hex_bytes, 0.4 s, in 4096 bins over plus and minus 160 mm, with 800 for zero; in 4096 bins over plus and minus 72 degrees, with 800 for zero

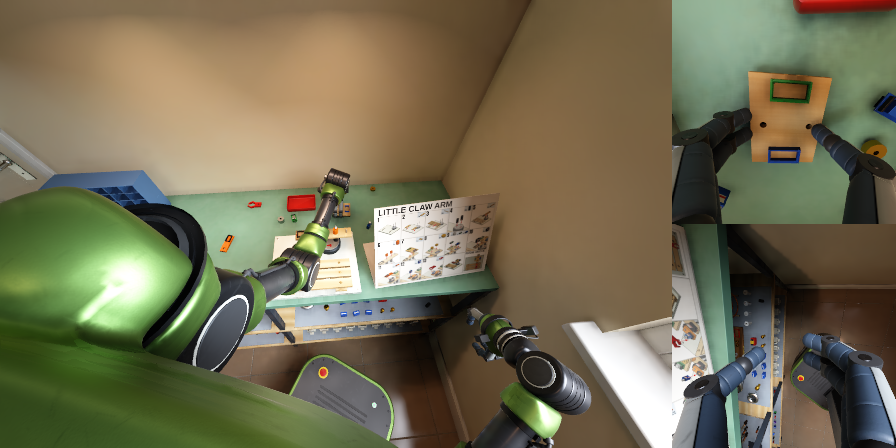R 385 673 138, 13 97 22, 21 19 -96, 41, tips 0 -30 145, 12 28 147, -12 29 147. L 11 756 674, 1 100 0, 4 0 100, 65, tips 0 39 145, 12 -43 147, -12 -42 146. Base. Camera 1578, 0 79 61, 100 0 0

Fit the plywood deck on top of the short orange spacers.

8027FD803800800800AB580080080080080080080080080080780C6C57F18007FF9948008F982E800754815800747817800800800
